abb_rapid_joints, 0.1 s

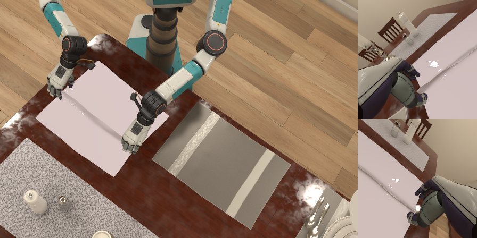R joints -24 61 26 127 31 -84 67, 386 -479 52, 0 0 -100, 69 -72 0, 49, tips 15 16 122, 21 79 123, 4 79 123, -13 80 119, -28 82 106. L joints 82 -13 -85 44 66 -49 13, 632 -243 52, 0 0 -100, -69 72 0, 48, tips 15 -16 122, 21 -78 123, 4 -79 123, -12 -79 119, -27 -81 106. Torso joints 320. Camera 1191 -333 1557, -38 18 -91, 17 98 12
T_ROB_R: MoveAbsJ [-23.8,60.8,25.6,127.2,31.2,-84.1,66.6], vmax, fine, tool0;
T_ROB_R: g_MoveTo 48.7;
T_ROB_R: Set_thumb [15.3,15.6,121.8];
T_ROB_R: Set_index [21.1,79.1,122.9];
T_ROB_R: Set_middle [4.0,79.5,123.0];
T_ROB_R: Set_ring [-12.6,80.3,119.4];
T_ROB_R: Set_little [-27.9,81.8,106.4];
T_ROB_L: MoveAbsJ [81.9,-12.7,-84.6,43.8,66.1,-49.3,13.2], vmax, fine, tool0;
T_ROB_L: g_MoveTo 47.9;
T_ROB_L: Set_thumb [14.8,-15.8,122.1];
T_ROB_L: Set_index [21.2,-78.3,123.4];
T_ROB_L: Set_middle [3.8,-79.2,122.8];
T_ROB_L: Set_ring [-12.3,-79.2,119.4];
T_ROB_L: Set_little [-27.5,-80.7,106.4];
Set_torso [320.3];

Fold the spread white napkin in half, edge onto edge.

T_ROB_R: MoveAbsJ [-24.0,60.6,25.8,127.5,31.2,-84.3,66.6], vmax, fine, tool0;
T_ROB_R: g_MoveTo 48.9;
T_ROB_R: Set_thumb [15.3,15.4,121.8];
T_ROB_R: Set_index [21.0,79.1,122.9];
T_ROB_R: Set_middle [4.1,79.6,123.0];
T_ROB_R: Set_little [-27.8,82.0,106.6];
T_ROB_L: MoveAbsJ [81.9,-12.3,-84.7,44.6,65.9,-49.5,13.6], vmax, fine, tool0;
T_ROB_L: g_MoveTo 48.0;
T_ROB_L: Set_thumb [14.5,-15.8,121.7];
T_ROB_L: Set_index [21.2,-78.5,123.4];
T_ROB_L: Set_middle [4.4,-79.6,123.3];
T_ROB_L: Set_ring [-12.6,-79.3,119.9];
T_ROB_L: Set_little [-27.0,-79.6,106.9];
